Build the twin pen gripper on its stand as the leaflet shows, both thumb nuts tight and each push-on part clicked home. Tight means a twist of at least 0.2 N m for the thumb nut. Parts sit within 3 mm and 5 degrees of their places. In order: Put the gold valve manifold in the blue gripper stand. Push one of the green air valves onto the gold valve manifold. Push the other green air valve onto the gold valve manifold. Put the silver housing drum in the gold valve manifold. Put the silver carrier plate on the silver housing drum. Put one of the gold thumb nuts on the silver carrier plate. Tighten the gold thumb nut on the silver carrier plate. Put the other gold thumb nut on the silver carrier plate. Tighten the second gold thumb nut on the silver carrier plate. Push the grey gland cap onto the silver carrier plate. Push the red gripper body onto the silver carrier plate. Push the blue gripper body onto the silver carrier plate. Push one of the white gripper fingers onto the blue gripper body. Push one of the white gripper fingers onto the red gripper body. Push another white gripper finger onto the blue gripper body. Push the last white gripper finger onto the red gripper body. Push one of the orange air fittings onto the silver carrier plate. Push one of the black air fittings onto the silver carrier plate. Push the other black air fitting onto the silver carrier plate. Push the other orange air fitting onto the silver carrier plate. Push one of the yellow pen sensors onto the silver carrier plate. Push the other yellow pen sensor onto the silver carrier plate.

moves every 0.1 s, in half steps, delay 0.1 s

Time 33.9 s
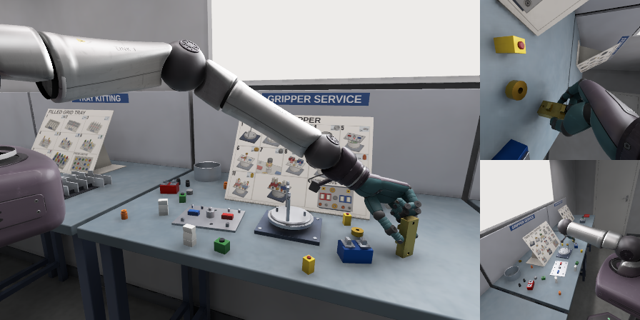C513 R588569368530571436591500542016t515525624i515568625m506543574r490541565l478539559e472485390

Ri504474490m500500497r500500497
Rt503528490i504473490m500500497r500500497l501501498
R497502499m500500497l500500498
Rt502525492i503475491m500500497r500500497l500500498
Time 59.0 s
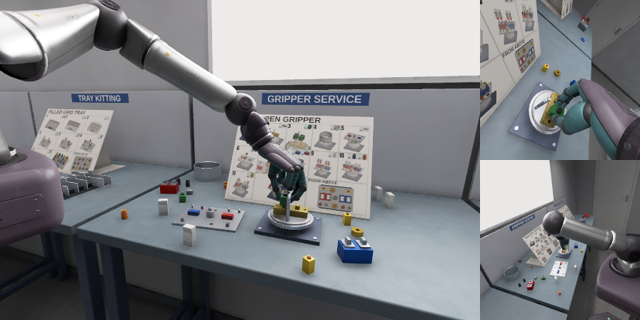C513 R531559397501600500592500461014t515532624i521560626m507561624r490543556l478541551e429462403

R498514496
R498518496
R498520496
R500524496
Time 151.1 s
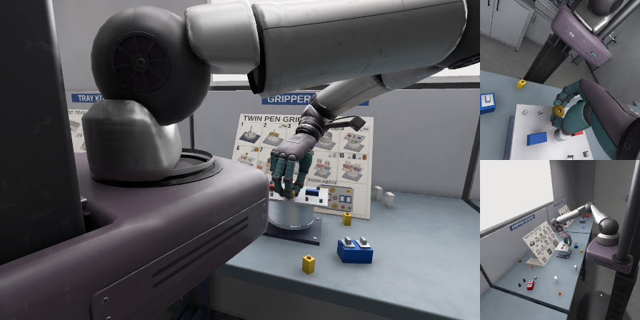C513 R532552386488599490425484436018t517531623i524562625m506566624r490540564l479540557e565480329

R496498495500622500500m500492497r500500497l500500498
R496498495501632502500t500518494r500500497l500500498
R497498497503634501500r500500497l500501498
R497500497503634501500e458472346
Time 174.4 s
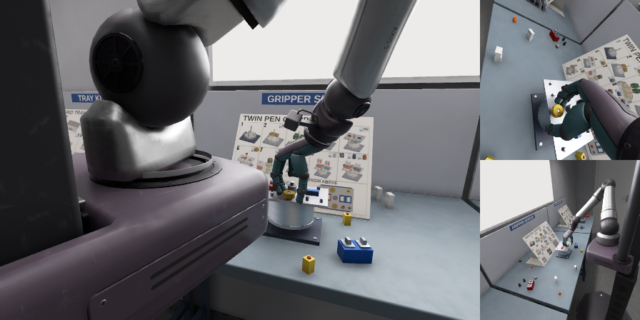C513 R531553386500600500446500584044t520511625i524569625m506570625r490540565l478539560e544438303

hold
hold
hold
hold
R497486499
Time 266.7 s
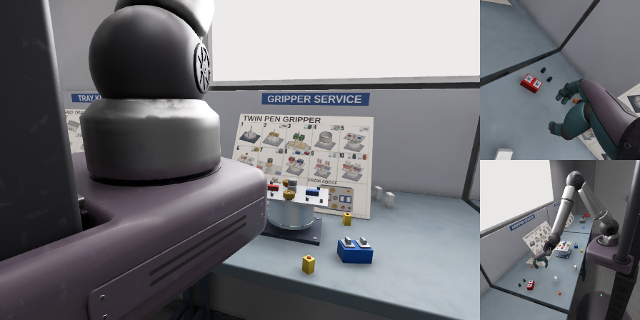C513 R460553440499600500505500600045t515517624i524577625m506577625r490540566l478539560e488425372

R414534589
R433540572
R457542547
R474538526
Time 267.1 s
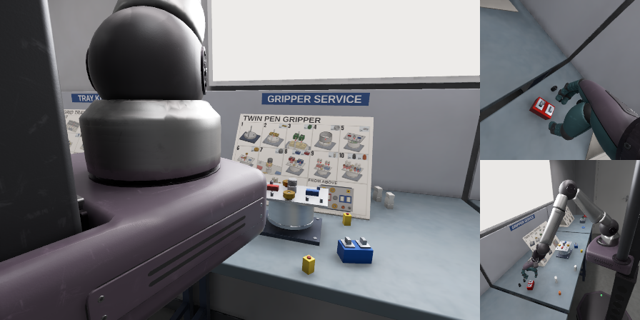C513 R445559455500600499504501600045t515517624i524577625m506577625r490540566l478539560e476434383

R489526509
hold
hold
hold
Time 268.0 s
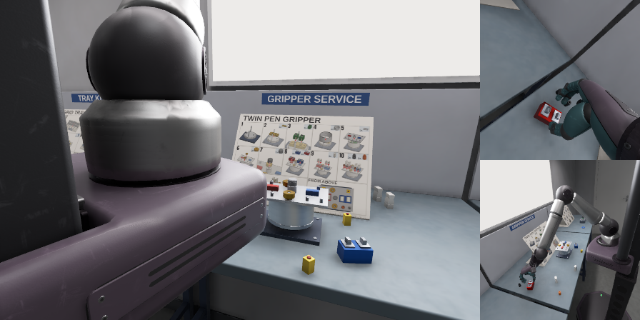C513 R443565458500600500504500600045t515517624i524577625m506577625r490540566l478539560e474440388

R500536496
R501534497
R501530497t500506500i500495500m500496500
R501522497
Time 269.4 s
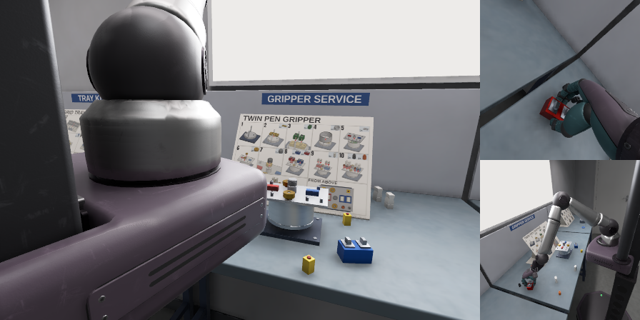C513 R443574458500600500503500600031t515524624i524570625m506570625r490540563l479539558e475447393

R500458496500502500500t504535487m499484494r500500497l500500498
R505428491t504536486i498480494m499483493r500500497l500500498
R512406482500504500500l500500498
R530396459500506500500r500501497l500501498
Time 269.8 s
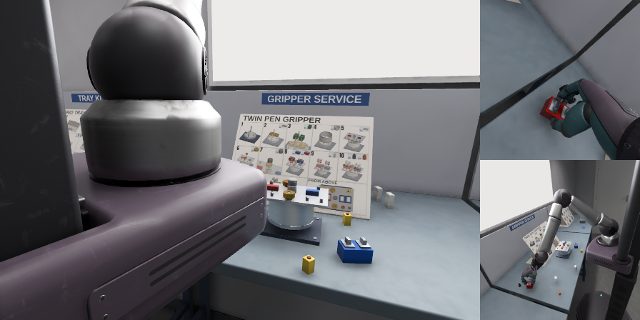C513 R444570458500600500504500600030t515525624i524570625m506570625r490540560l479539555e474443390

R551398437500510500500
R572418410500512500500
R587442393500512500500r499501499l500501498
R599468386500514500500
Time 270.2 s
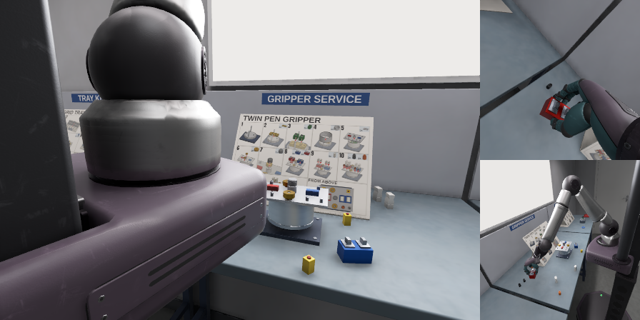C513 R451552449500600500509500600030t514525624i525569625m506570625r491541557l479540553e477428376

R605482385499514498500
R613488393499514498500r500502499l500501499
R618490399498514501500
R626490409498514501500
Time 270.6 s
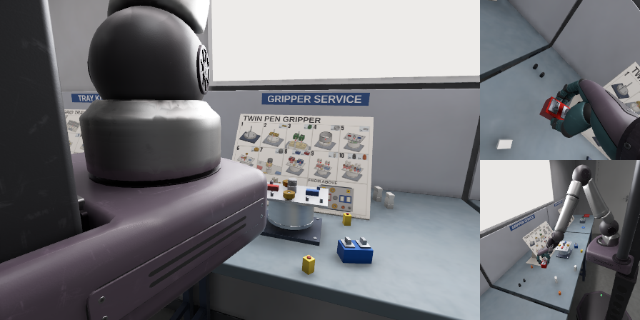C513 R466547432500600501516499599030t514525624i525569625m506570625r490541557l478541551e484418362

R633490415498514501500
R636488422500514500500
R637488428500514500500
R637488433500512500500
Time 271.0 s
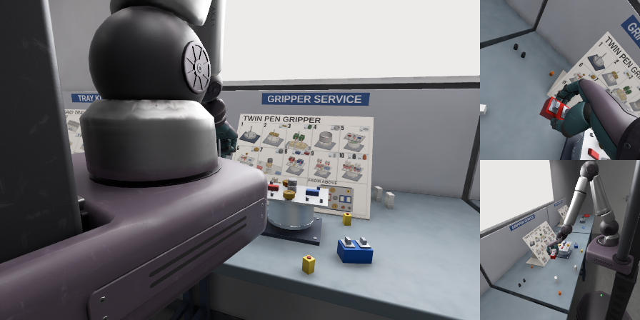C513 R487545417500600500524500597030t514525624i525569625m506570625r490543556l478542551e494414350

R634490438499510498500
R620494444499508498500
R604500453499508498500e564508446
R576508465500506500500t506536485i497481494e560514463
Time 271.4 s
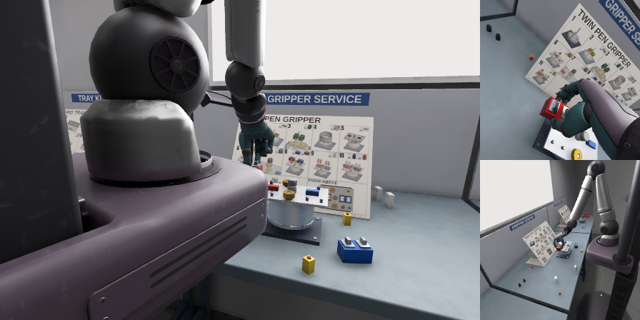C513 R512544405500600500531500595030t514525624i525569625m506570625r490543556l478542550e505413338

R554514475500504500500
R529512486
hold
hold
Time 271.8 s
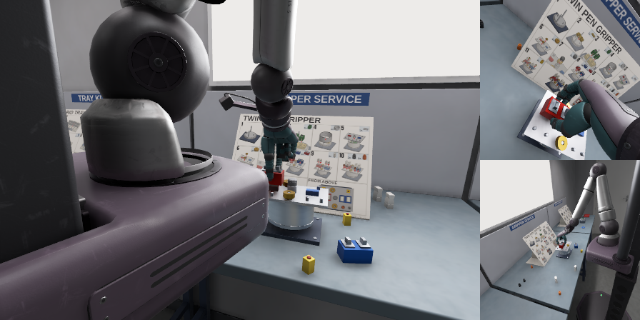C513 R523546400500600500533500594030t515525624i524570625m506570625r490543556l478542551e514415333

hold
R498502496
R498506496501498502500
R498508496
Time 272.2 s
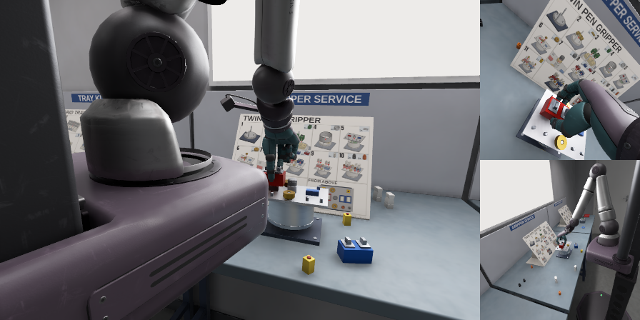C513 R524546400500600500534500594030t515525624i524570625m506570625r490543556l478542550e514416334

R501510497
R501510497
R499510498
R499506498
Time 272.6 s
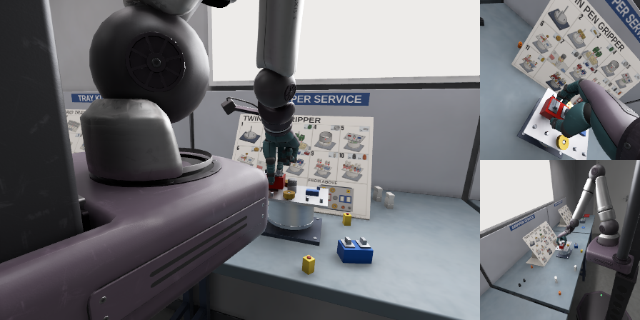C513 R524548400499600500533500594030t515525624i524570625m506570625r490543556l478542550e517417334

hold
hold
hold
R499502498
R499504498
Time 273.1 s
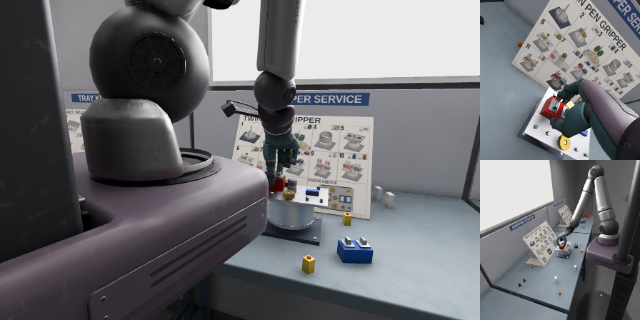C513 R524549400499600500533500595030t515525624i524570625m506570625r490543556l478542550e518418335

R499508498
R499510498
R499514498
R498518496
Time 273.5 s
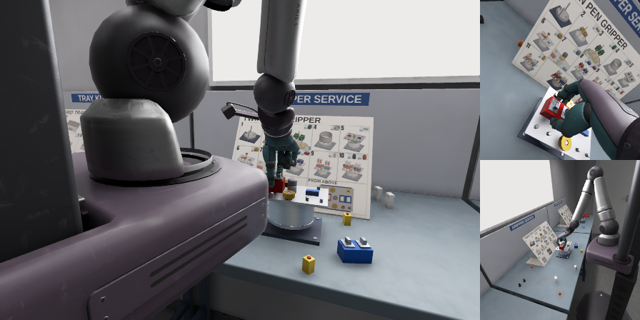C513 R524550400499600500533500594030t515525624i524569625m506570624r490543556l478542550e520418336

R498522496
R498526496
R499526498
R498528496
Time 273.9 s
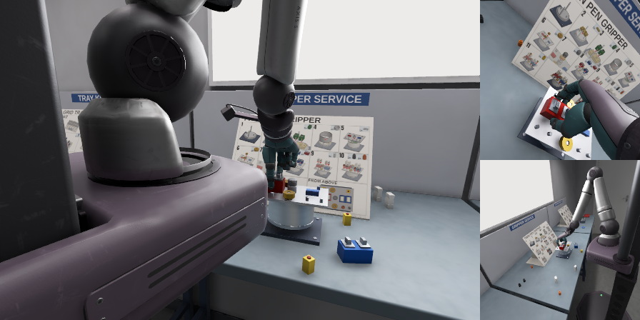C513 R524551400500600501533499594030t515525624i524569625m506569624r490543556l478542550e521419337

hold
hold
hold
R498512496t503534488i498483496m500486497
R499500498t503530491i498486497m500488498
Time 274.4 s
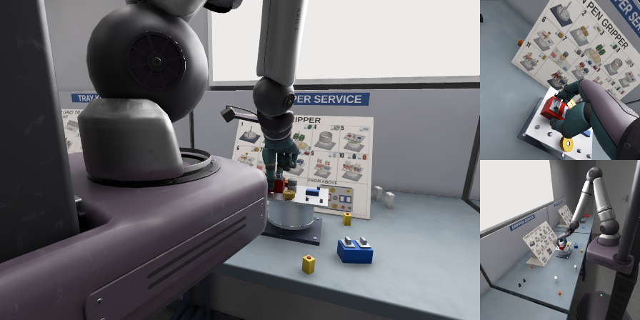C513 R524551400500600501533499594030t515524624i524568625m506568623r490543556l478542550e521420337

R499494498t502526492i498487497m500490498
R499490498t502524493i498489497m499491498
Rt502523494m499492498
R499492498t502521495i499490498
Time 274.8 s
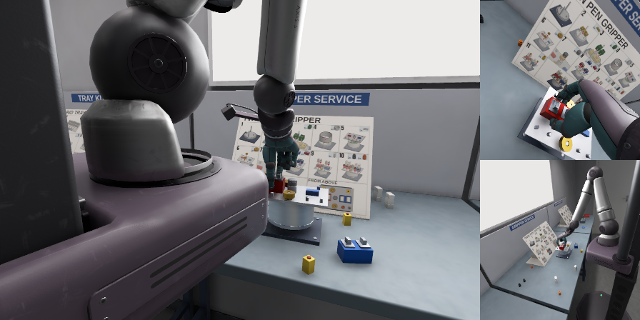C513 R524551400499600500533500594031t515523624i523569625m506569624r490543556l478542550e520419336

Ri499491498m500492498
Rt501520495
Rt501519495m500493498
hold
R499496498i499491498
R499498498t501514496i500493498m500495498
Rt500505499i500498499m500498499
R499500498t500499500i500501500m500501500
Rt500497500i499503500m500503500
Rt500495500i500505500m500505500
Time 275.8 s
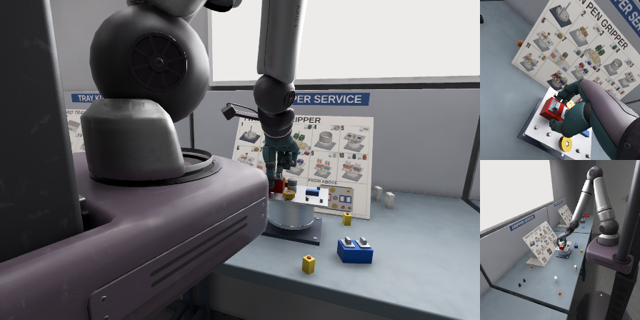C513 R524551400499600500533500594033t515522625i524570625m506570625r490543556l478542550e520419336

Ri500505500m500506501r500498504l500498504
Rt500498500i500503500m500502501r500499503l500499503
Rt500501500r500498507l501498506
Rm500499500r500500504l500499502
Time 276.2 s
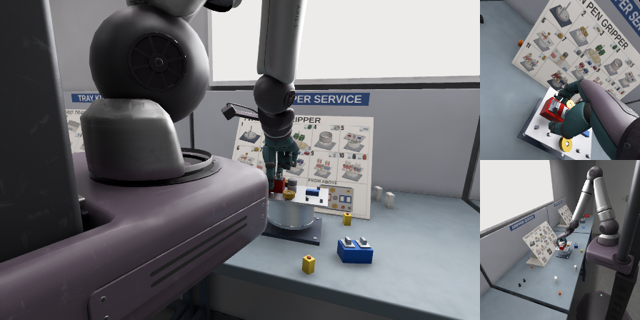C513 R524551400499600500533500594043t515517625i523575625m506575625r490542559l478541554e520419336

Rr500500504l501498503
Ri500499500r500500502l501499503
Rr500500502
Rr500500502
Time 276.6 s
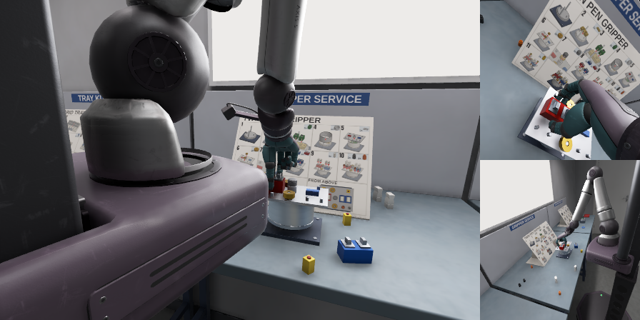C513 R524551400499600500533500594041t515519625i523575625m506574625r490541564l479539558e520419336

Rr500499501l500500501
R499496498r500499501
R499480498
R500460496t500498500i500503500m500503500
R509438490500498500500
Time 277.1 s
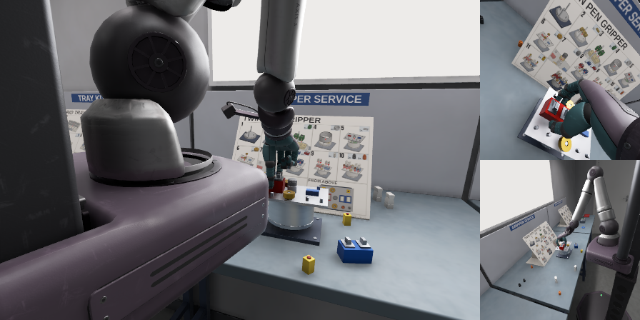C513 R524549400499600500533500594041t515519625i523574625m506574625r490540566l479539559e519418336

R519428479500496500500
R540444461500492500500
R556470443500490500500
R572494430500488500500
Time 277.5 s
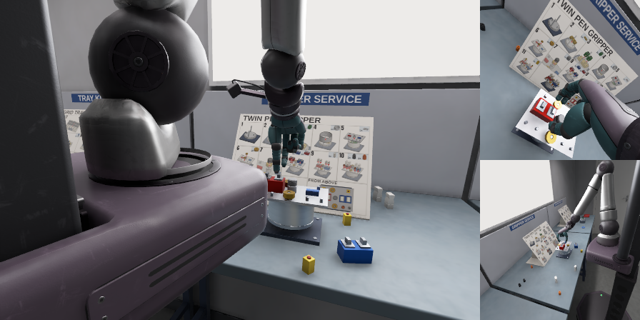C513 R528539396499600500530500595045t515517625i523577625m506577625r490540566l479539559e511413324

R585512418500484500500
R596526409500482500500
R602538402500478500500
R600548403502478499500
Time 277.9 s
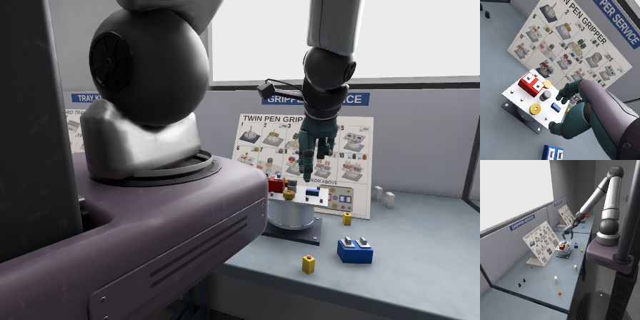C513 R542541382499600500521500598045t515517625i523577625m506577625r490540566l479539559e523421302

R592562410502480499500
R578574423499482498500
R556580443499486498500
R536578463497488499500
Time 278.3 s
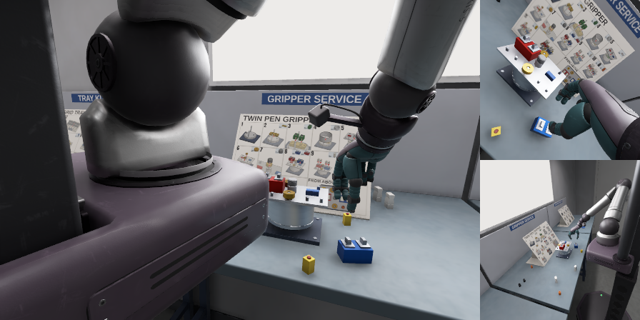C513 R558552368500600501509499600045t515517625i523577625m506577625r490540566l479539559e534440279

R517566480
R508548492499494498500
R501528497
hold
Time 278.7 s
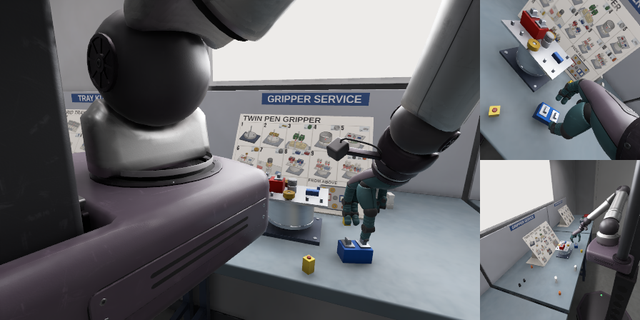C513 R561563364500600500504500600045t515517625i523577625m506577625r490540566l479539559e541451275

R497502499500500500500
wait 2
R498510501
R498522501
R498534501
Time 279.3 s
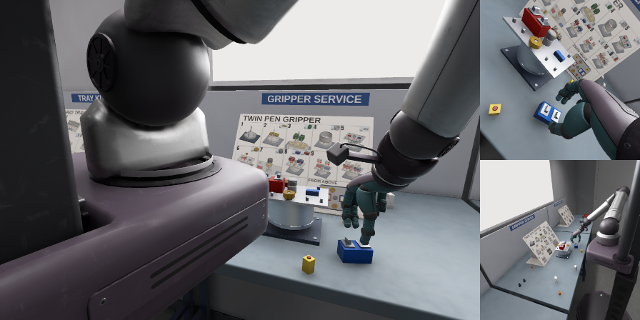C513 R561564364500600500504500600045t515517625i523577625m506577625r490540566l479539559e542452275

R497538499
R497536499
R497530499t500506500i500495500m500495500
R498522501
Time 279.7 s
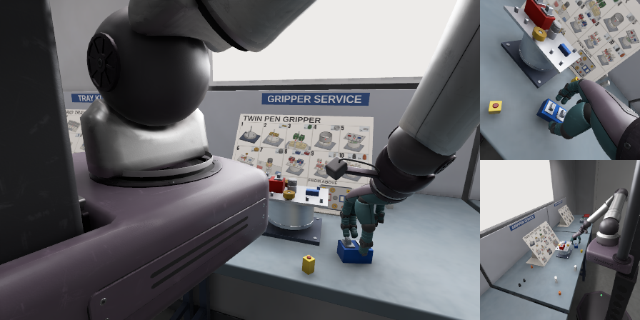C513 R561570364500600500504500600045t515517625i523577625m506577625r490540566l479539559e545456276

R498516501t500506500i500495500m500495500
Rt500505500i500495500m500495500
R497504499t500505500i500495500m500495500
Rt500503499i500498499m500498499
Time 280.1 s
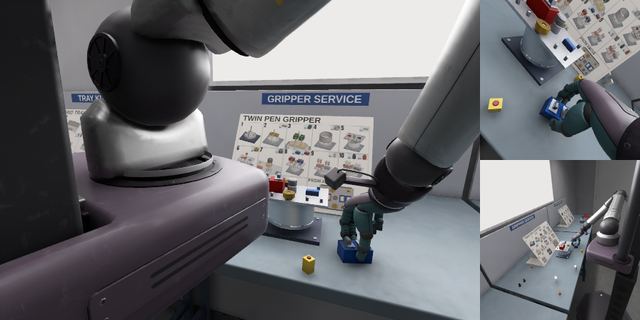C513 R561573364500600500504500600034t515523625i523572626m506572626r490540566l479539559e547459277

Rt501511497i500495499m500495498r500500498l500501499
Rt502519495i499491498m499492497r500500497l501500497
Rt502521494i499490498m499490497
Rt502521494i499489497m499489496r500500497l501501497
R498496501t502525492i499487496m500487495r500500497l501500497
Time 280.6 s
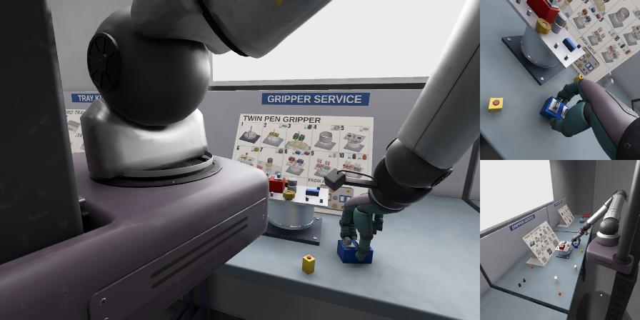C513 R561574364500600500504500600031t515525624i524571625m506571625r490540563l479539557e547459277

R498482501t504535486i498481494m500482493l500500498
R498462501t504536485r500500497l500500498
R500434500500502500500m499482493l500501498
R497412499t504536485r500501497
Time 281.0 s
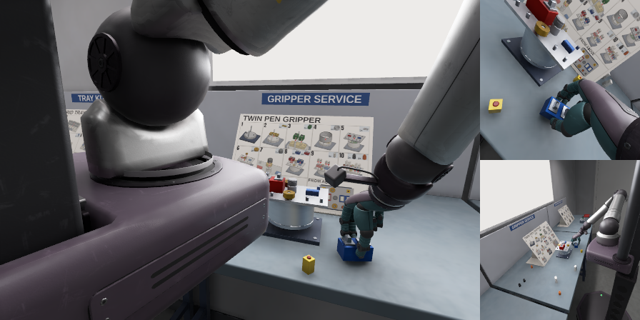C513 R561571364500600500504500600030t515525624i524570625m507570625r490540560l479539554e545457277

R490388502500510500500
R477378508500516500500l500501499
R447394525500524500500
R423420548500528500500r499501499l500501499
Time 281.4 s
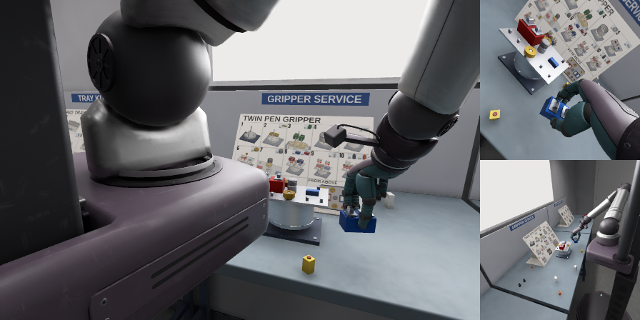C513 R560554364500600500508500600030t515525624i524570625m507570625r491541557l479540552e535444275

R424452581500528500500
R443474605500526500500
R469490611500522500500r500501499l500501499
R482498599500518500500
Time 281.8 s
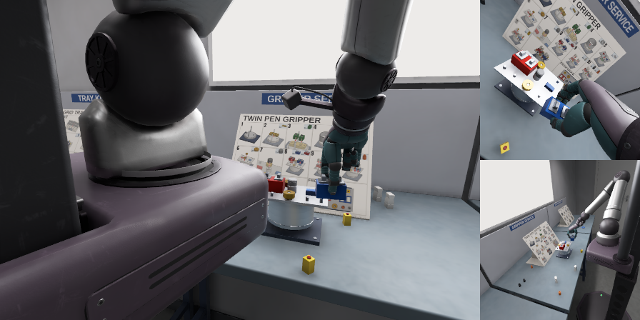C513 R549544376500600500524500597030t515526624i524570625m507570625r490542557l478541551e526426293

R492508573500514500500
R495514548
R497512523502506499500
R497506508
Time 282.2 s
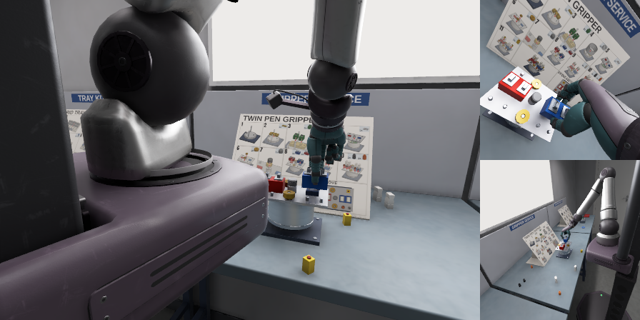C513 R547545390500600499533501594030t515526624i524570625m507570625r490542556l478542551e526421315

hold
hold
hold
hold
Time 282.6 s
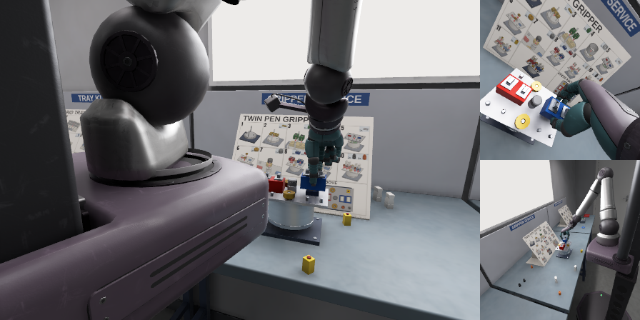C513 R546546391500600500534500594030t515525624i524570625m507570625r490542556l478542551e526421317

hold
R499502498
R497506499
R497510499
R497510499
R499512498
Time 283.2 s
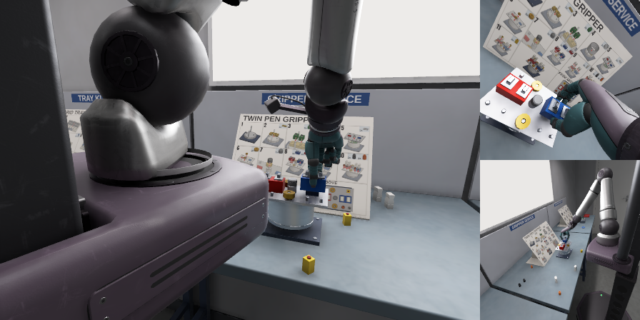C513 R546547392500600500534500594030t515525624i524570625m507570625r490542556l478542551e527421318

R498510496
R499508498
hold
hold
